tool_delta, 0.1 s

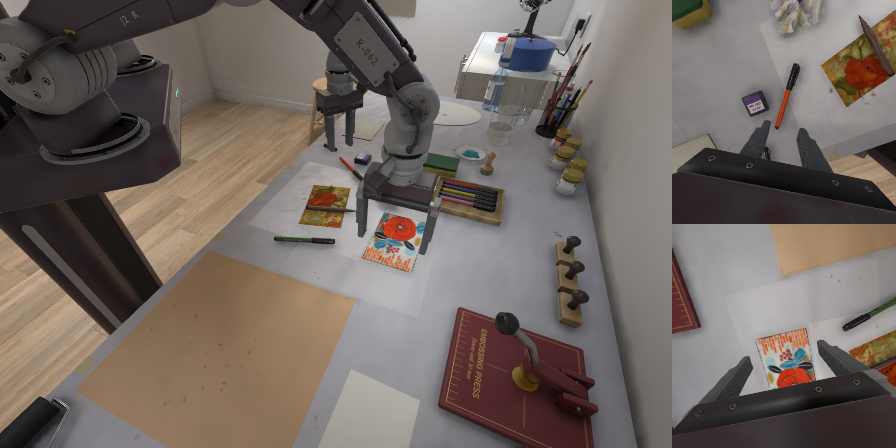R 99 428 426, 0 100 0, -92 0 40, 110. L 3 418 784, -1 100 0, -86 -1 -50, 46. Camera 482, -1 68 74, 100 2 0

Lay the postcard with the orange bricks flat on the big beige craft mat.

R497499513500500500500 L496491508501500510500
